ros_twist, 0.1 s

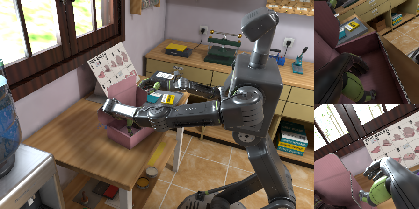R 538 -127 997, 59 74 -33, 81 -54 25, 37, tips 14 22 124, 21 74 125, 4 74 125, -13 75 122, -27 76 109. L 520 27 840, -27 1 -96, 17 98 -4, 50, tips 13 -14 124, 21 -79 125, 4 -79 125, -12 -79 121, -27 -82 109. Base. Camera 141 1022 1644, 22 -83 -52, -96 -29 5

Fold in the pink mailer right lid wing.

right_twist: {linear: {x: -0.002, y: 0.004, z: -0.001}, angular: {x: 0.00, y: 0.00, z: 0.00}}
right_gripper: {position: 0.043}
right_thumb: {thumb_x: 0.003, thumb_y: -0.013, thumb_z: 0.001}
right_index: {index_x: 0.000, index_y: 0.000, index_z: 0.000}
right_middle: {middle_x: 0.000, middle_y: 0.000, middle_z: 0.000}
right_ring: {ring_x: 0.000, ring_y: 0.000, ring_z: 0.000}
right_little: {little_x: 0.000, little_y: 0.000, little_z: 0.000}
left_twist: {linear: {x: 0.000, y: 0.000, z: 0.000}, angular: {x: 0.00, y: 0.00, z: 0.00}}
left_gripper: {position: 0.056}
left_thumb: {thumb_x: 0.010, thumb_y: -0.010, thumb_z: 0.000}
left_index: {index_x: 0.000, index_y: 0.000, index_z: 0.000}
left_middle: {middle_x: 0.000, middle_y: 0.000, middle_z: 0.000}
left_ring: {ring_x: 0.000, ring_y: 0.000, ring_z: 0.000}
left_little: {little_x: 0.000, little_y: 0.000, little_z: 0.000}
cmd_vel: {linear: {x: 0.000, y: 0.000}, angular: {z: 0.00}}
